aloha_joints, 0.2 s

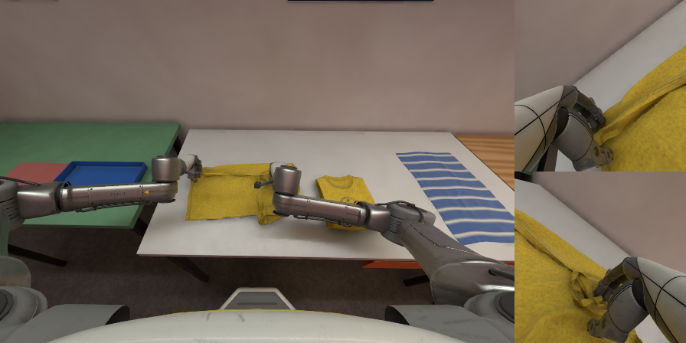R joints 38 34 -68 117 4 -88 81, 571 -68 850, 11 0 -99, 99 0 11, 39, tips 14 23 134, 25 78 135, 6 78 135, -12 79 132. L joints 45 64 -80 115 12 -57 90, 617 267 846, 11 0 -99, -99 0 -11, 40, tips 14 -23 134, 24 -79 135, 6 -78 135, -11 -79 131. Torso joints 757. Base. Head 0 50. Camera 132 1 1451, 64 0 -77, 0 -100 0
[0.794, 1.122, -1.389, 2.012, 0.202, -0.990, 1.576, 0.38, 0.014, -0.023, 0.134, 0.024, -0.079, 0.135, 0.006, -0.078, 0.135, -0.011, -0.079, 0.131, 0.659, 0.586, -1.187, 2.042, 0.072, -1.529, 1.417, 0.38, 0.014, 0.023, 0.134, 0.025, 0.078, 0.135, 0.006, 0.078, 0.135, -0.012, 0.079, 0.132, 0.757, 0.000, 0.000, 0.000, 0.001, 0.874]

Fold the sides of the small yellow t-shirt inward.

[0.821, 1.135, -1.401, 2.035, 0.288, -1.002, 1.546, 0.40, 0.014, -0.022, 0.134, 0.024, -0.080, 0.135, 0.006, -0.079, 0.135, -0.011, -0.080, 0.131, 0.669, 0.588, -1.169, 2.060, 0.142, -1.559, 1.403, 0.40, 0.014, 0.023, 0.134, 0.025, 0.079, 0.135, 0.006, 0.079, 0.135, -0.012, 0.080, 0.132, 0.757, 0.000, 0.000, 0.000, 0.002, 0.874]
